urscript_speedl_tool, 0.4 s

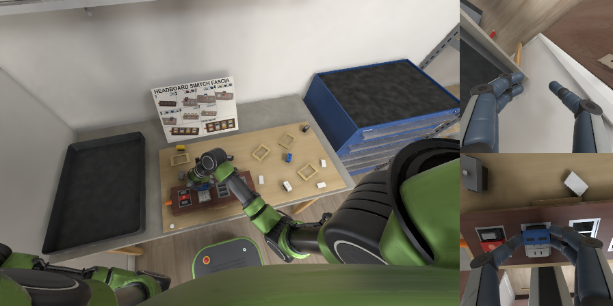R -126 796 301, -1 100 1, 97 0 25, 40, tips 0 -29 145, 12 29 147, -12 28 147. L -582 631 -81, -24 97 -4, -44 -14 -89, 40, tips 0 29 146, 12 -28 147, -12 -28 147. Base. Head -14 59. Camera 879, 0 86 51, 100 0 0

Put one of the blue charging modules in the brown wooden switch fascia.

speedl(in_tool([0.002, 0.001, 0.028, 0.00, 0.00, 0.00]), a=5) # right
rq_move(204) # right
set_thumb([0.000, 0.000, 0.001]) # right
set_index([0.000, 0.000, 0.000]) # right
set_middle([0.000, 0.000, 0.000]) # right
speedl(in_tool([0.000, 0.000, 0.000, 0.00, 0.00, 0.00]), a=5) # left
rq_move(174) # left
set_thumb([0.000, 0.000, 0.000]) # left
set_index([0.000, 0.000, 0.000]) # left
set_middle([0.000, 0.000, 0.000]) # left
set_base([0.000, 0.000, 0.000])
set_head([0.00, 0.00])
